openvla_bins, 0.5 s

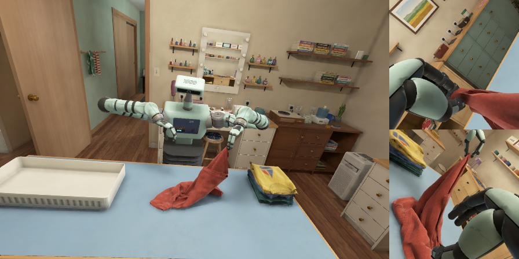R -136 52 984, 14 96 25, 83 2 -56, 43, tips 12 12 104, 18 67 106, 3 67 105. L 171 86 850, -24 96 11, 34 -2 94, 0, tips 13 -38 102, 17 -48 105, 4 -45 104. Base. Camera 1514, 11 -91 -41

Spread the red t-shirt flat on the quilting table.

126 129 131 123 127 119 135 128 128 128 128 128 128 128 128 128 126 81 106 104 138 144 0 128 128 128 128 128 128 128 128 128 128 128 128
